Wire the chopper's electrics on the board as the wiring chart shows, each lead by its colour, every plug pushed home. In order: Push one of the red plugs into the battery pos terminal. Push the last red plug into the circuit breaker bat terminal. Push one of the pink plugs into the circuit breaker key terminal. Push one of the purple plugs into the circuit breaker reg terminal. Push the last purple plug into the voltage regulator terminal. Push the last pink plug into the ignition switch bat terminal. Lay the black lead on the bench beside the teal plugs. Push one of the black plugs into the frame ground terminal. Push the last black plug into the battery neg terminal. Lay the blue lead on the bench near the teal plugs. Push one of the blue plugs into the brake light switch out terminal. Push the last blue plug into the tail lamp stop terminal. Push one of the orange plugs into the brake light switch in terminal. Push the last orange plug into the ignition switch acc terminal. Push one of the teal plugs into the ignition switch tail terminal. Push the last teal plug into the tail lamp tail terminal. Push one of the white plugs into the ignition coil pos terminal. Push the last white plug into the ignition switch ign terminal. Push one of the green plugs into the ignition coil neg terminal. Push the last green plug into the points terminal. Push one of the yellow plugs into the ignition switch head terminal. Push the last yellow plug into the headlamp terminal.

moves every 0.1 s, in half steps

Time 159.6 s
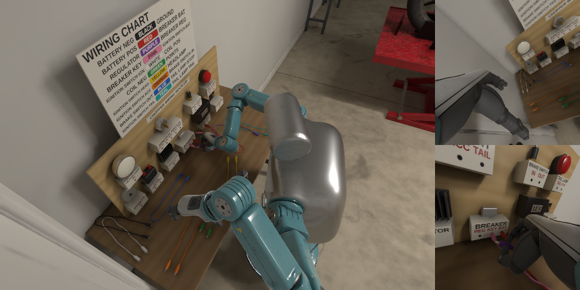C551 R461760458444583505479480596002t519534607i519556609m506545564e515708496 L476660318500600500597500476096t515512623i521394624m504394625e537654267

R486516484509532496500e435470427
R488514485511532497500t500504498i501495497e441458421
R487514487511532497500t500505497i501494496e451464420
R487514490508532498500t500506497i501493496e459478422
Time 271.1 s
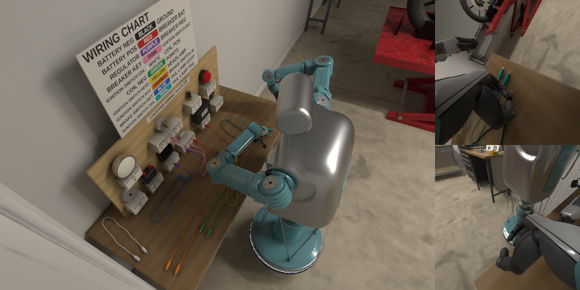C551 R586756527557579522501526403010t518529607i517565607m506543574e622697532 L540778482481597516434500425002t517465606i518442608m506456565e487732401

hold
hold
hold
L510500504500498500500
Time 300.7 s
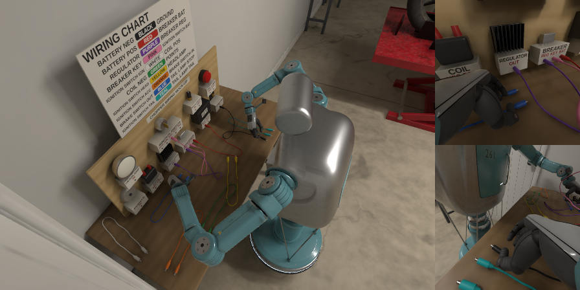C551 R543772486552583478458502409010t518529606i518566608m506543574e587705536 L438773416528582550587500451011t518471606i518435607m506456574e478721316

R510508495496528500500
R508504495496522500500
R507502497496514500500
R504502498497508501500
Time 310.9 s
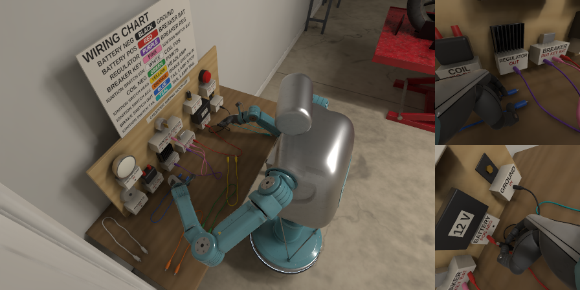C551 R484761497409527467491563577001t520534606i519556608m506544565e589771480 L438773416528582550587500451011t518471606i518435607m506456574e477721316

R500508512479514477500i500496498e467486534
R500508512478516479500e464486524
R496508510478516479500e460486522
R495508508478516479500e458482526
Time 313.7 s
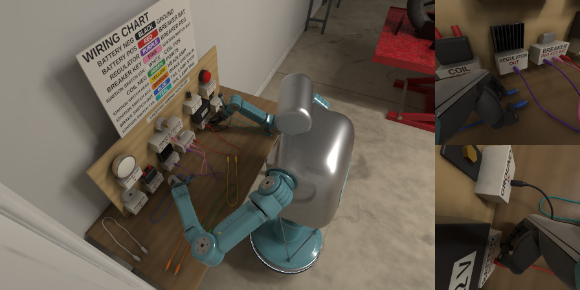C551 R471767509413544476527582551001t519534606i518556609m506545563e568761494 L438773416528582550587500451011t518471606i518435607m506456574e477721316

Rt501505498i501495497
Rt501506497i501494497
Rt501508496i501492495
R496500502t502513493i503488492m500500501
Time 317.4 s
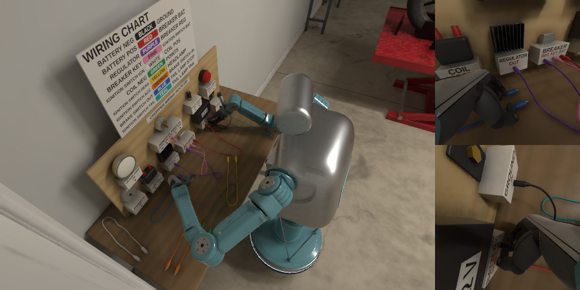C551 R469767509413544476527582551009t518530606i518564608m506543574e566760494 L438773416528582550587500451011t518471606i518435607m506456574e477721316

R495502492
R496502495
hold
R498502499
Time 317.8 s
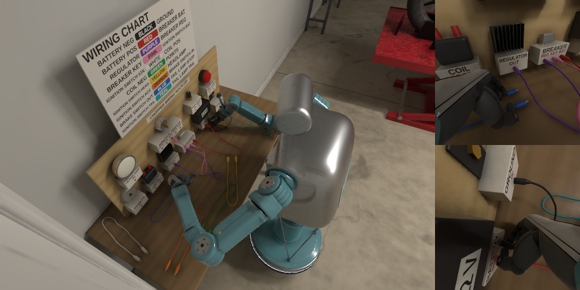C551 R469767508413544476527582551009t518530606i518564608m506543574e566760493 L438773416528582550587500451011t518471606i518435607m506456574e477721316

hold
hold
Rt500504500i501496500
Rt500505500i501495500
Ri501495500
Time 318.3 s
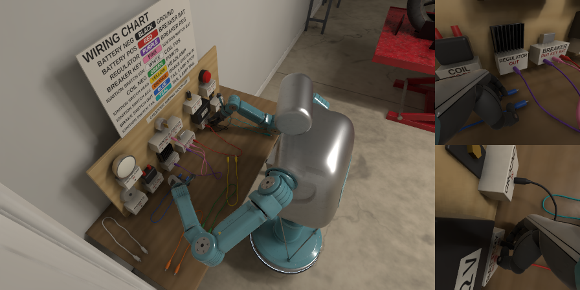C551 R469767508413544476527582551004t518533607i518561608m506543574e566760493 L438773416528582550587500451011t518471606i518435607m506456574e477721316

Ri500495500
Ri500497500
Rt500499499i500498499
Rt501503497i501495496m500500498
Rt501506496i502492495m500500497
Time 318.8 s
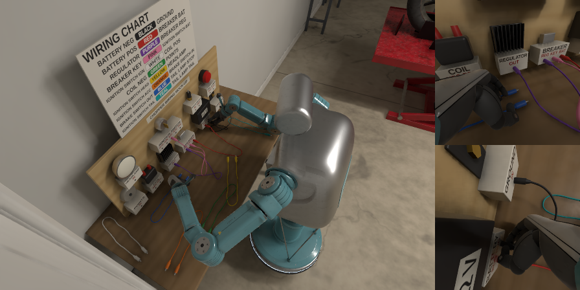C551 R469767508413544476527582551001t518534605i518558607m506543573e566760493 L438773416528582550587500451011t518471606i518435607m506456574e477721316

Rm500500497
Rt500505498i501493497m500500497
Rt499502500i500496499m500500497
Rm500500497
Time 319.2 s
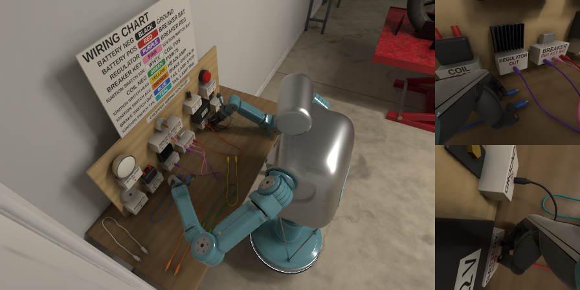C551 R469767508413544476527582551001t518535606i519558608m507543569e566760493 L438773416528582550587500451011t518471606i518435607m506456574e477721316

Rt500503499i501495498m500500497
Rt500504498m500500497
Rt500505498i501494497m500500497
Ri501493496
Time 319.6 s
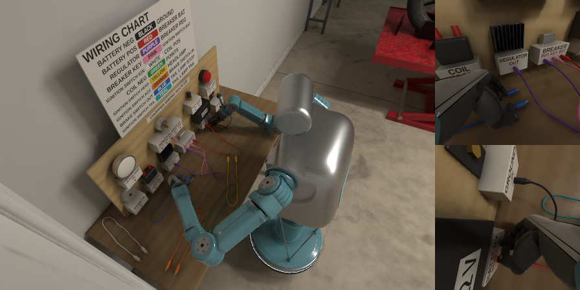C551 R469767508413544476527582551001t518535606i519558608m507543565e566760493 L438773416528582550587500451011t518471606i518435607m506456574e477721316

Rt500506497i501492496m500501498
Rt501507497
R501500498m500501499
Ri502491495m500501499
R502502497
hold
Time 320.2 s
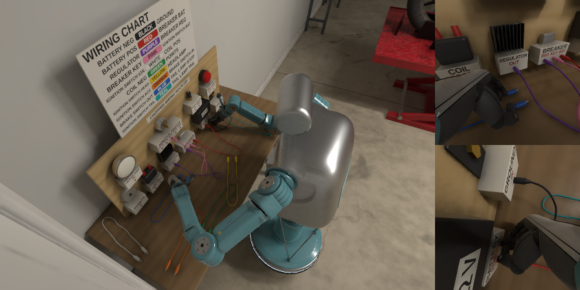C551 R469767508413544476527582551001t518535606i519557608m507545563e566760493 L438773416528582550587500451011t518471606i518435607m506456574e477721316

R502500497
hold
hold
R500500500
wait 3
Rt500505497i501493496
Rt500502499i500498499
Rt500499500i500501500
Rt500499500
Rt500498500i500502500
Rt500497500i500503500
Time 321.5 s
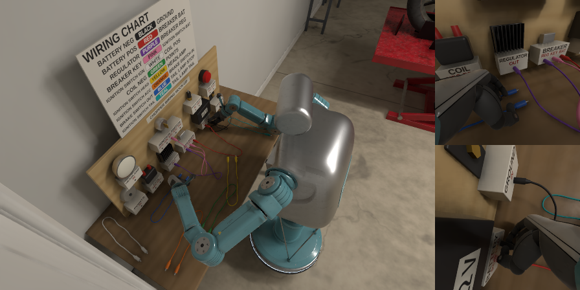C551 R469767508413544476527582551004t518533606i519559608m507545563e566760493 L438773416528582550587500451011t518471606i518435607m506456574e477721316

Rt499494500i499507500m500499502
Rt499496501i499505500m500499505
Rm500500506
Rm500500506
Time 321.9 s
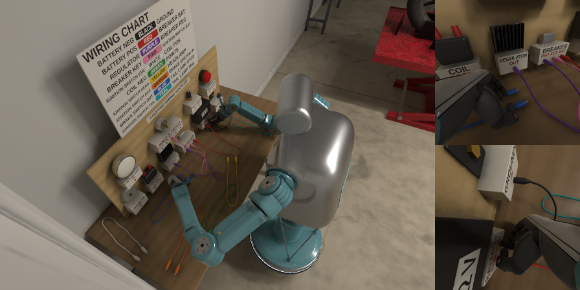C551 R469767508413544476527582551011t518528607i518565608m507544568e566760493 L438773416528582550587500451011t518471606i518435607m506456574e477721316

R503498499t500501500m500500506
R514496500m500499505
R529492502
R547484504
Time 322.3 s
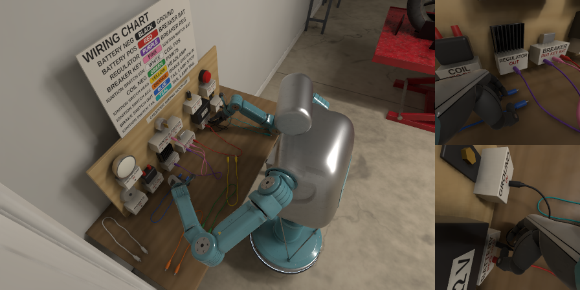C551 R473766508413544477527582551010t518529607i518565608m507543574e568761493 L438773416528582550587500451011t518471606i518435607m506456574e477721316

R562480503503498502500
R557480500513494510500
R544482497521490515500
R536484494524490518500
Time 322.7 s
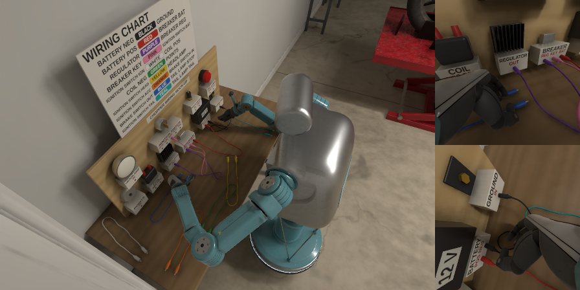C551 R484761508411539477518577561010t518529607i518565608m507543574e579764494 L438773416528582550587500451011t518471606i518435607m506456574e477721316

R534486495527490517500
R532488494527488517500e570506506
R530488493526488519500
R526488493526488519500
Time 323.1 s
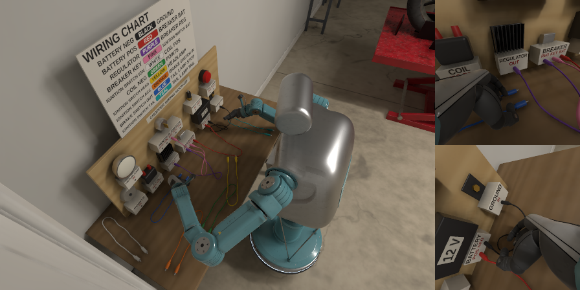C551 R491758507408532477504565576010t518529607i518565608m507543574e593766495 L438773416528582550587500451011t518471606i518435607m506456574e477721316

R523488493526490519500
R522490495526490519500
R524492496526490519500
R521492497526490519500
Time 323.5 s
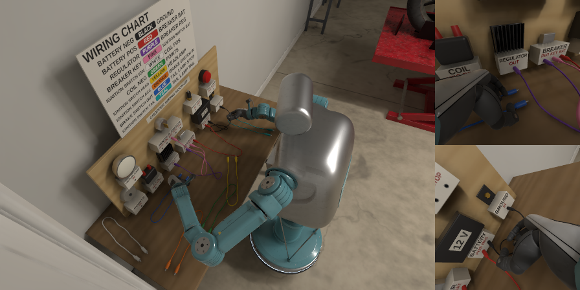C551 R496756506406525475490549587010t518529607i518565608m507543574e606766493 L438773416528582550587500451011t518471606i518435607m506456574e477721316

R519494496528488520500e559490497
R518494497528488520500
R518494497526490519500
R518494497526490519500
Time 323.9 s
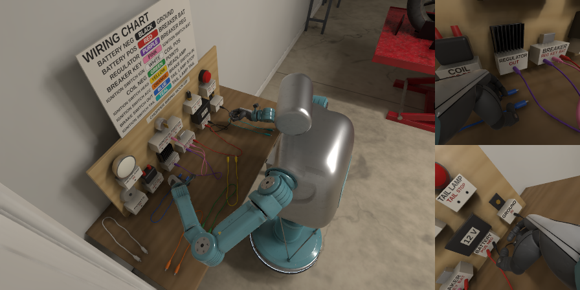C551 R500754505406517471477528593010t518529607i518565608m507543574e618764492 L438773416528582550587500451011t518471606i518435607m506456574e477721316

R515496498526490519500
R514496500526490519500
R515496498526488519500
R517496499527486514500
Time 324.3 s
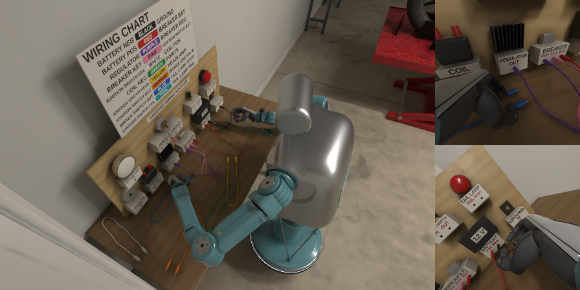C551 R503753504407511466467506594010t518529607i518565608m507543574e625762489 L438773416528582550587500451011t518471606i518435607m506456574e477721316

R516496501526484511500
R515496502527484510500
R514496500527482510500
R514496500528482508500
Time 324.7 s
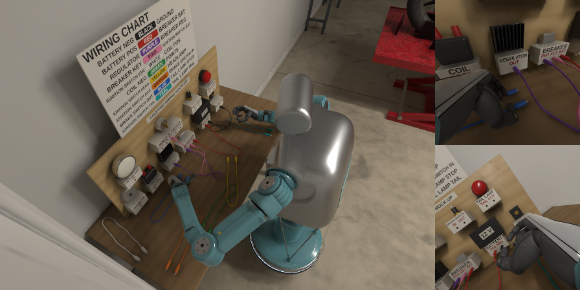C551 R506752504411512457455485588010t518529607i518565608m507543574e631757493 L438773416528582550587500451011t518471606i518435607m506456574e477721316

R515496502528482508500
R515496502528482508500
R515496502528482508500
R512496503528482508500
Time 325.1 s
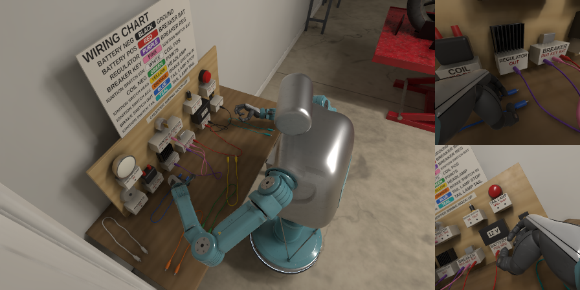C551 R510752504416517449446464576010t518529607i518565608m507543574e633753498 L438773416528582550587500451011t518471606i518435607m506456574e477721316

R511496502526482507500
R511494502528482508500
R512496503528482508500
R512496503528482508500e496490514
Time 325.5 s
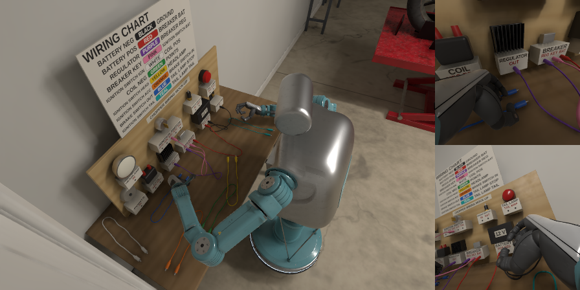C551 R512751504422524442440447560010t518529607i518565608m507543574e634749503 L438773416528582550587500451011t518471606i518435607m506456574e477721316

R511496505526482507500
R513498506526482507500
R515498510526482507500
R516496512527480502500
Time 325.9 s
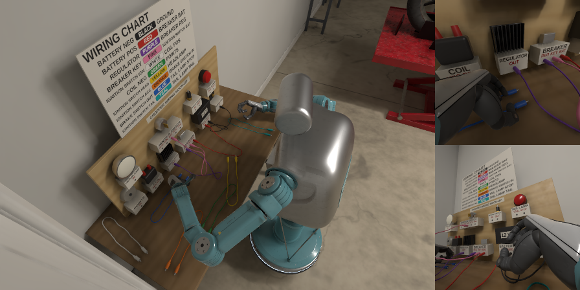C551 R516751506429532438436434539010t518529607i518565608m507543574e632746507 L438773416528582550587500451011t518471606i518435607m506456574e477721316

R518496513525478497500
R520496517525478494500
R522494521526478493500
R524492526526478493500
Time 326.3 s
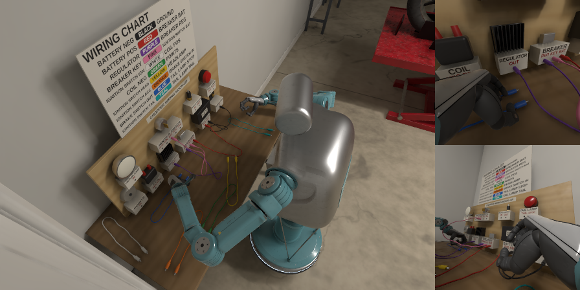C551 R521750509441547435428432515010t518529607i518565608m507543574e632737516 L438773416528582550587500451011t518471606i518435607m506456574e477721316

R524494529525478494500
R525498532525478494500
R525498532526476493500
R526496530526476493500
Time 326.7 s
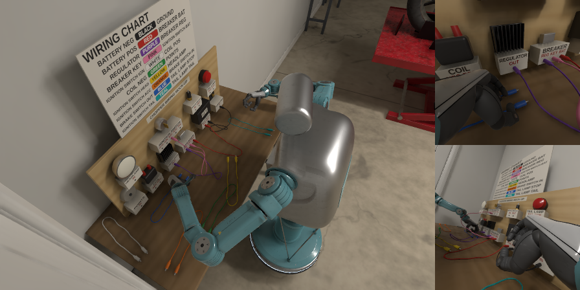C551 R526750516454562436425435490010t518529607i518565608m507543574e629727523 L438773416528582550587500451011t518471606i518435607m506456574e477721316

R528496531525478494500
R529496530525478494500
R529498525524478491500
R528498522522478488500
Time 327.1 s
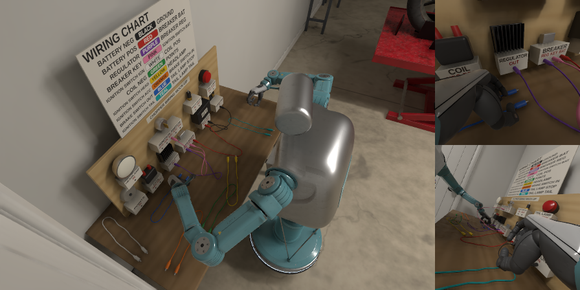C551 R533750522468575442425442467010t518529607i518565608m507543574e627720527 L438773416528582550587500451011t518471606i518435607m506456574e477721316

R530496521517478484500
R531498519513478480500
R533500516509478478500
R534500517509476475500
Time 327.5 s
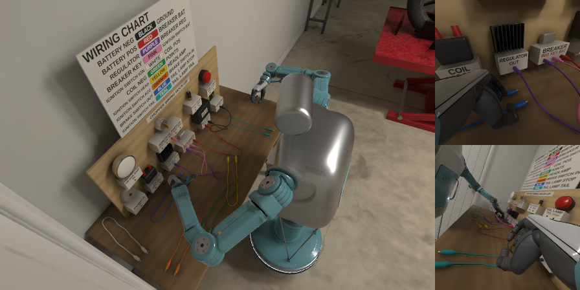C551 R541750526488583445425457450010t518529607i518565608m507543574e623716530 L438773416528582550587500451011t518471606i518435607m506456574e477721316

R535500515509476475500
R535500512509478475500
R534502509508480476500
R522502507505486484500
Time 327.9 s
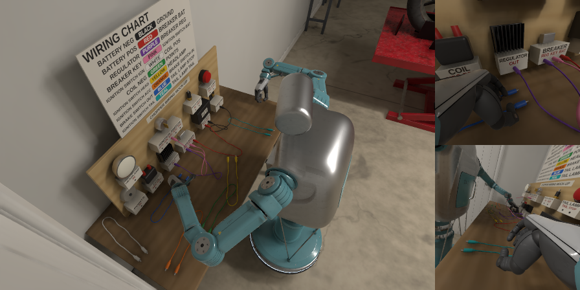C551 R549750529511586450427473437010t518529607i518565608m507543574e617717531 L438773416528582550587500451011t518471606i518435607m506456574e477721316

hold
hold
hold
R518500502504490490500
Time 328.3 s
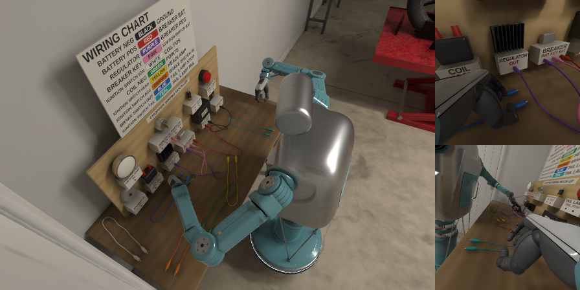C551 R549750529513586451428474436010t518529607i518565608m507543574e616717532 L438773416528582550587500451011t518471606i518435607m506456574e477721316

R536500503507482481500
R543502503509478478500
R545504504508478476500
R543504503508478476500
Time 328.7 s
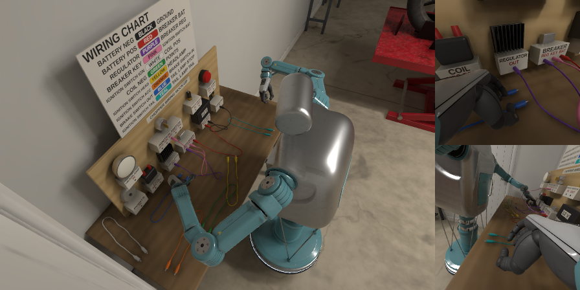C551 R558751530532585459435488425010t518529607i518565608m507543574e615716532 L438773416528582550587500451011t518471606i518435607m506456574e477721316

R538502503508480479500
R531502503507484485500
R522500502505490489500e501488503
R512500500
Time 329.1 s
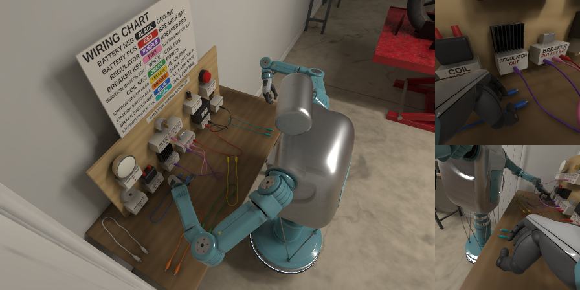C551 R566751531547582468444500417010t518529607i518565608m507543574e614715533 L438773416528582550587500451011t518471606i518435607m506456574e477721316

R503500499499498497500
R500500500
R500500500
hold
L503500502
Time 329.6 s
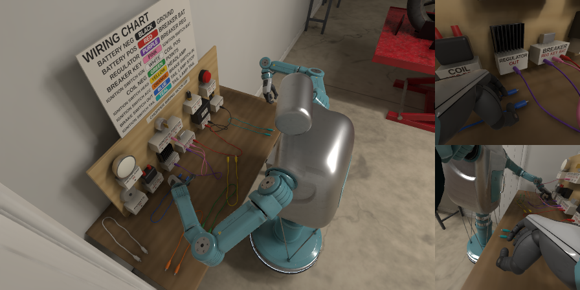C551 R566751531548582468444500417010t518529607i518565608m507543574e614715533 L438773416528582550587500451011t518471606i518435607m506456574e477721316

L508502505
L511504509
L512508515500498500500
L512510519
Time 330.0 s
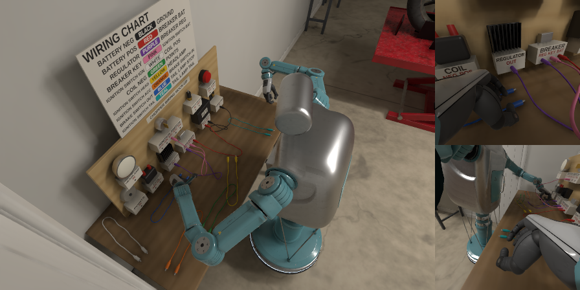C551 R566751531548582468444500417010t518529607i518565608m507543574e614715533 L440774418528582550588500452011t518471606i518435607m506456574e477722316

L513514520500498500500
L509518515
L507522511500498500500
L501524506
